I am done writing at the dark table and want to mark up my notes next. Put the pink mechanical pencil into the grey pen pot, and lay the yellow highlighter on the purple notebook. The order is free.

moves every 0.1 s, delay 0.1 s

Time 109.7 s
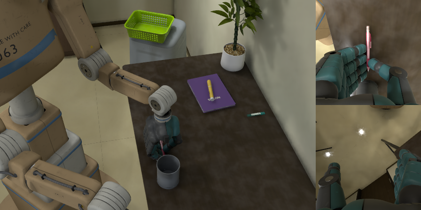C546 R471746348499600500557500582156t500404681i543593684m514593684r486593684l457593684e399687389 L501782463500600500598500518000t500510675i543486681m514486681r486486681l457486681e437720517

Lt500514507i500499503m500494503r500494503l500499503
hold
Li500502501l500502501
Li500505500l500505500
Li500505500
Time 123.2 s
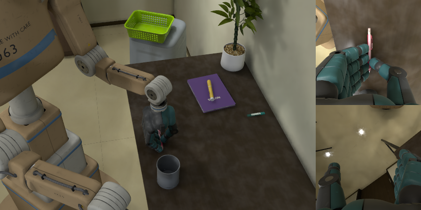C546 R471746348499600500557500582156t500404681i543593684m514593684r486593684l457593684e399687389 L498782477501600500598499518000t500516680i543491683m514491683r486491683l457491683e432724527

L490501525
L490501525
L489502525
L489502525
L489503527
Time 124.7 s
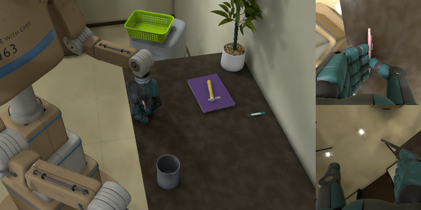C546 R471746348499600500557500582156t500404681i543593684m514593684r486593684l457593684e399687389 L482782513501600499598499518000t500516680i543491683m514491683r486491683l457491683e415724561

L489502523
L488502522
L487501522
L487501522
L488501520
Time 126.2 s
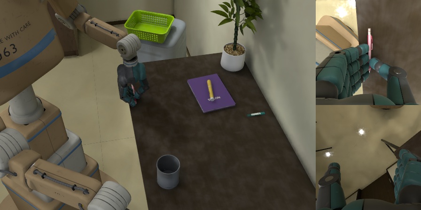C546 R471746348499600500557500582156t500404681i543593684m514593684r486593684l457593684e399686389 L470782537501600499598499518000t500516680i543491683m514491683r486491683l457491683e404712589

L497501504
hold
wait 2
L497501502
L496501501
L494501501
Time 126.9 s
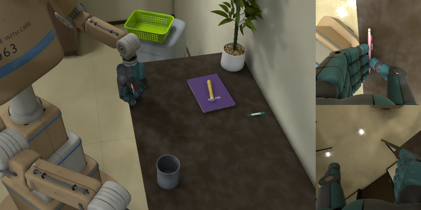C546 R471746348499600500557500582156t500404681i543593684m514593684r486593684l457593684e399686389 L469782538501600499598499518000t500516680i543491683m514491683r486491683l457491683e403711590

L491501501
L490502501
L491502500501500501500
L490501501
L490501501
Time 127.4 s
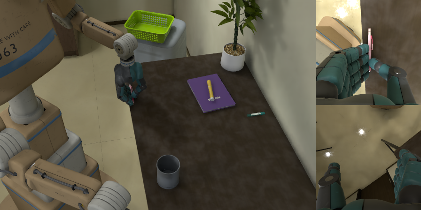C546 R471746348499600500557501582156t500404681i543593684m514593684r486593684l457593684e399686389 L467782538501600500598499517000t500515679i543492683m514492683r486492683l457492683e400712589

L492501501
L494501500
Lt500498500
hold
hold
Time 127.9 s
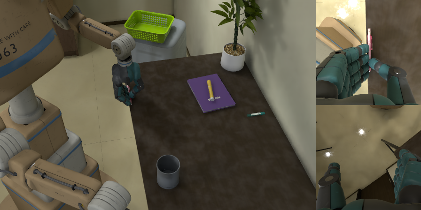C546 R471746348499600500557501582156t500404681i543593684m514593684r486593684l457593684e399686389 L464782538501600500598499517000t500515679i543492683m514492683r486492683l457492683e398712589

L498500501t500499500
L498499501500500500500t500500499i500499500m500499500r500499500l500499500
L498500500500500498500t500501500
L499500500501500497500t500502500i500498500m500498500r500498500l500498500
L499500501501500495500t500503500i500497500m500497500r500497500l500497500
L499501501501500494500t500504500i500496500m500496500r500496500l500496500
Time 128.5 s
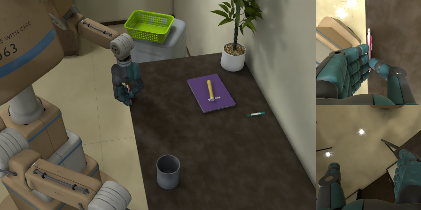C546 R471746348499600500557501582156t500404681i543593684m514593684r486593684l457593684e399686389 L464782538503600501598497517000t500515679i543491683m514491683r486491683l457491683e396712588

L498501500501500492500t500504500i500497500m500497500l500497500
L497501499502500491500t500504500r500497500
L496500499502500491500t500502500r500499500
L497500499502500490500
L497500500502500490500t500499500
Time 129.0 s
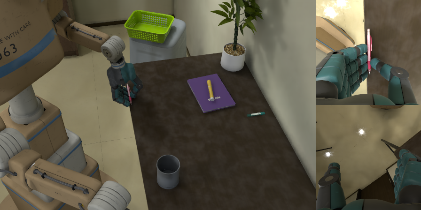C546 R471746348499600500557501582156t500404681i543593684m514593684r486593684l457593684e399686389 L464783538517599503597483517007t500520679i543487683m514487683r486487683l457487683e383713582

L497500500502500491500t500498500
L497501500502500491500t500497500
L497502500502500490500t500497500
L497502500501500491500t500497500
L498502501501500492500
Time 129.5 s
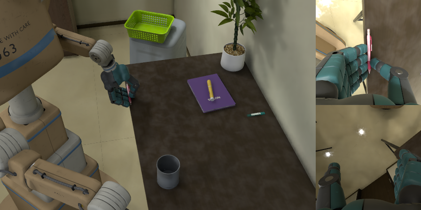C546 R471746348499600500557500582156t500404681i543593684m514593684r486593684l457593684e399686389 L463784538534594506593466516005t500518679i543487683m514487683r486487683l457487683e366712570

L499502501501500493500
L499502500501500495500t500498500i500501500m500501500r500501500
L499502500501500497500t500498500l500501500
L500502501500500498500
L500502501t500497500
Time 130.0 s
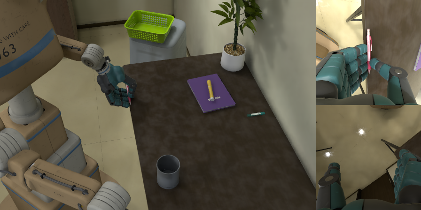C546 R471746348500600500557500582156t500404681i543593684m514593684r486593684l457593684e399686389 L462784538543590508588456515004t500517679i543487683m514487683r486487683l457487683e357709561

hold
hold
Lt500500499i500496500m500496500r500496500l500496500
L500502501500500499500t500502500i500495500m500495500r500495500l500495500
L499503501t500503500i500494500m500494500r500494500l500494500
L498502501500500499500t500504501l500497500
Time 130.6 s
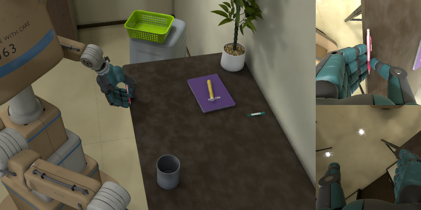C546 R471746348499600500557500582156t500404681i543593684m514593684r486593684l457593684e399686389 L462784538545589509587454515007t500517679i543484683m514484683r486484683l457484683e356709560

L497501500500500499500t500504501i500499500m500499500r500499500l500499500
L497501500500500498500
Lt500502501
hold
hold
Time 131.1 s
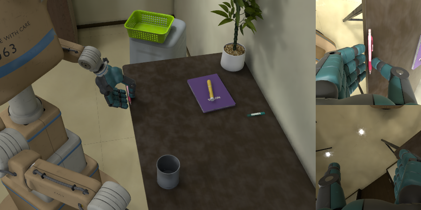C546 R471746348499600500557500582156t500404681i543593684m514593684r486593684l457593684e399686389 L462785538548587509586452515015t500522680i543481683m514481683r486481683l457481683e354708558

hold
hold
Li500503500m500503500r500503500l500503500
L499499500t500499499i500505500m500505500r500505500l500505500
L499498500
Li500505500m500505500r500505500l500505500
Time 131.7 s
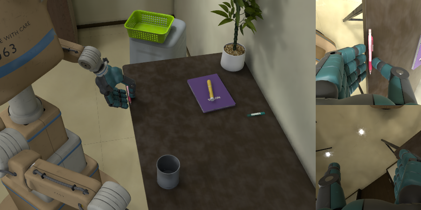C546 R471746348499600500557500582156t500404681i543593684m514593684r486593684l457593684e399686389 L462785538548588509586452515013t500523681i543484683m514484683r486484683l457484683e354708558

Lt500499500i500505500m500505500r500505500l500505500
Li500505500m500505500r500505500l500505500
Li500499500m500501500r500505500l500505500
Lt500495498i500501499m500501499r500501499l500501499
hold
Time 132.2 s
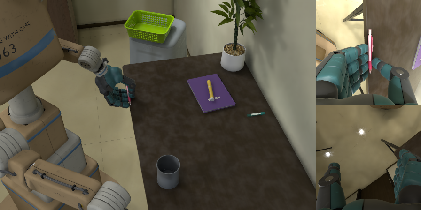C546 R471746348499600500557500582156t500404681i543593684m514593684r486593684l457593684e399686389 L461785538547588509586452515008t500523681i543489684m514489684r486489684l457489684e353708558

Lt500494498i500502499m500502499r500501499l500502499
Lr500502499
hold
Lr500503499
hold
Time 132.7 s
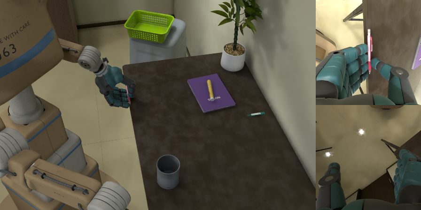C546 R471746348499600500557500582156t500404681i543593684m514593684r486593684l457593684e399686389 L462784538547588509586452515005t500520679i543489683m514489683r486489683l457489683e353708558

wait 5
L500498501
L500496501
L499494501
L499492500
L499492500
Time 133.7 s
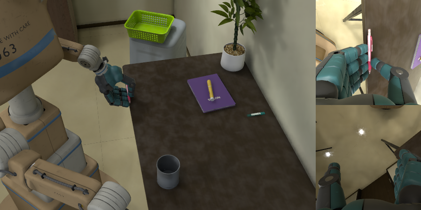C546 R471746348499600500557500582156t500404681i543593684m514593684r486593684l457593684e399686389 L462783538548588509586452515005t500520680i543489683m514489683r486489683l457489683e353708558

L500491500
L501491500
L502492500500500501500t500495499i500503499m500503499r500503499l500503499
L504493500499500503500
L506494500499500504500t500493498i500504499m500504499r500504499
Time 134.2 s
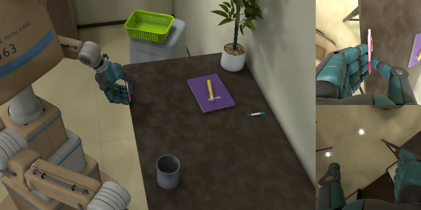C546 R471746348499600500557500582156t500404681i543593684m514593684r486593684l457593684e399686389 L462779537546588509587453515005t500520680i543489683m514489683r486489683l457489683e353708558

L508494500499500505500
L510494499499500505500t500492497l500504498
L512495499499500505500
L513496499499500504500t500490496i500505498m500505498r500505498l500504498
L513496499499500504500
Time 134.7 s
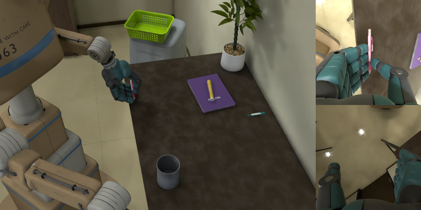C546 R471746348499600500557500582156t500404681i543593684m514593684r486593684l457593684e399686389 L468776537538592507591461516004t500520680i543490683m514490683r486490683l457490683e367712569

L511497499500500504500
L510497499500500503500
L507498499
L503499500t500493497l500503499
Lt500494498i500502499m500502499r500502499
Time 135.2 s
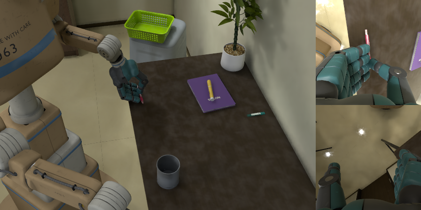C546 R471746348499600500557500582156t500404681i543593684m514593684r486593684l457593684e399686389 L474776536534594506593466516000t500512677i543494682m514494682r486494682l457494682e380715576

L499498500t500503504i500499502m500499502r500499502l500499502
Lt500503504
Lt500502503
Lt500498501
Lt500496501
Lt500492497i500504498m500504498r500504498l500504498
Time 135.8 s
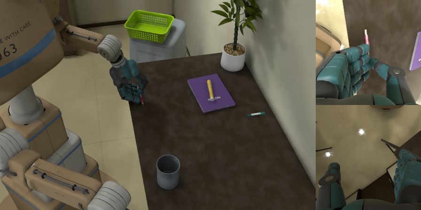C546 R471746348499600500557500582156t500404681i543593684m514593684r486593684l457593684e399686389 L474776536534594506593466516000t500513680i543493684m514493684r486493684l457493684e381715576

Lt500488494i500506497m500506497r500506497l500506497
Lt500493496i500502498m500502498r500502498l500502498
L500499500500500501500t500504499i500494500m500494500r500494500l500493500
L502499500499499503500t500511502i500488501m500488501r500488501l500488501
L503499500499499505500t500512502i500488501m500488501r500488501l500488501
